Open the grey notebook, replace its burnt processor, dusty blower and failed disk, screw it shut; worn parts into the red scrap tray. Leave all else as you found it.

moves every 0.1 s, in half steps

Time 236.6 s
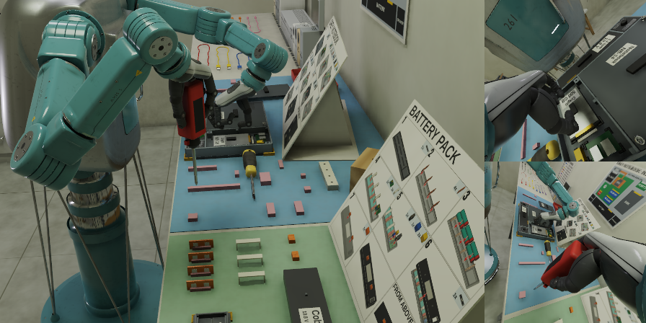C526 R476595493497599515559490580035t515513624i521563626m504564625e415599459 L490642580500600500600500510019t517477606i517429608m507456574e479587638

L518496571500436500500
L516496575500432500500t500501500i500501500
L517496577500430500500t500500499i500503499m500500499
L520496580498428501500t500501500i500501500m499500500
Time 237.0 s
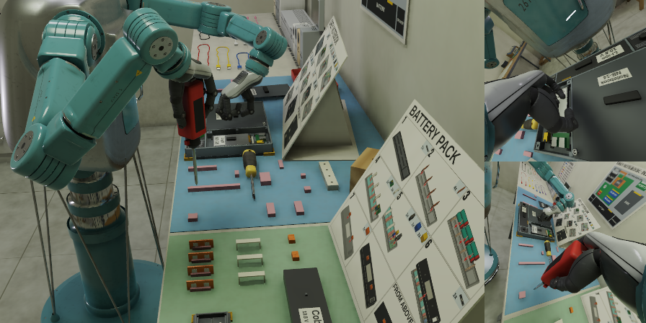C526 R476595493497599515559490580035t515513624i521563626m504564625e415599460 L493641593501600500587499550015t517474606i517433608m507456574e478588664

L521496579498428501500i500502499e463496615
L521496579501430502500t500496499i501504498m500500498e457490607
L519494578501430502500t500498500i500499500m501500500e448490601
L518496581500430500500m500500501e440490597
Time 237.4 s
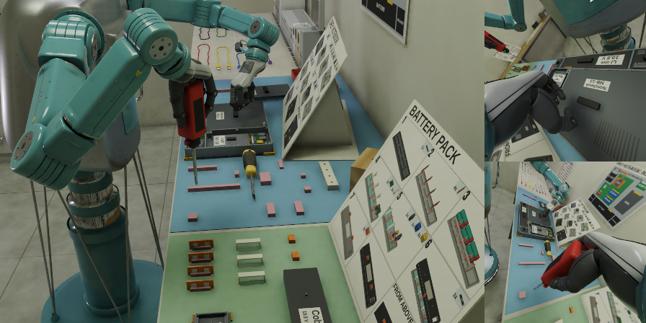C526 R476595493497599515559490580035t515513624i521563626m504564625e415599459 L498640612500600501544499590011t517472606i518436606m506456573e469587688

L518494581500430500500e436486588
L520494580500430500500e436484578
L520494577500428500500e436484568
L520496577500428500500e436482561
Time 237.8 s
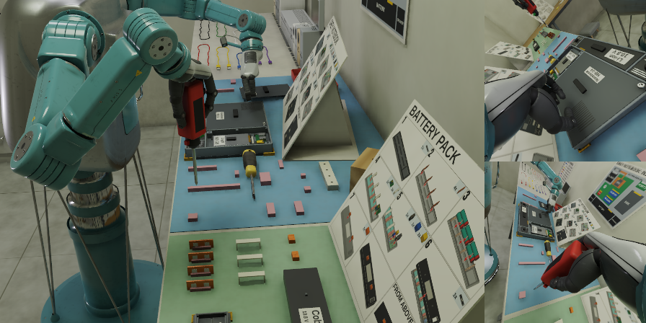C526 R476595493497599515559490580035t515513624i521563626m504564625e415599459 L502639627500600501500499600012t517472606i518433607m506456574e456584704

L519496576500430500500
L519496576500430500500
L520496577500430500500
L520498580500428500500
